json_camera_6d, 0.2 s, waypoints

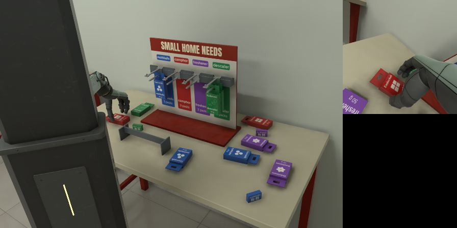R -267 0 1578, 9 88 47, 51 -45 74, 71, tips 20 11 149, 31 101 150, 8 101 150, -13 49 80. Base. Camera 1522, -9 -88 -47
{"arm": {"position": [-0.267, 0.000, 1.578], "rotation": [-0.857, -0.173, 0.486, 0.508, -0.445, 0.737], "gripper": 0.071, "thumb": [0.020, 0.011, 0.149], "index": [0.031, 0.101, 0.150], "middle": [0.008, 0.101, 0.150], "ring": [-0.013, 0.049, 0.080]}, "base": [0.000, 0.000, 0.000]}

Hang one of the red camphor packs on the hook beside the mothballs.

{"arm": {"position": [-0.266, 0.006, 1.580], "rotation": [-0.856, -0.173, 0.486, 0.509, -0.445, 0.737], "gripper": 0.072, "thumb": [0.020, 0.011, 0.149], "index": [0.031, 0.101, 0.150], "middle": [0.008, 0.101, 0.150], "ring": [-0.013, 0.049, 0.080]}, "base": [0.000, 0.000, 0.000]}
